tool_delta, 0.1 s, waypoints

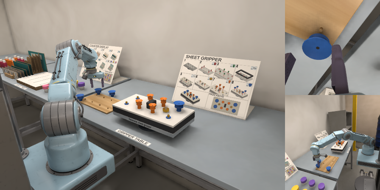R -342 444 1332, 0 100 -1, -100 0 2, 58. Base. Camera 1370, -1 37 93, 100 4 0

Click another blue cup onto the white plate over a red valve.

R497502503500499499500 B500500500
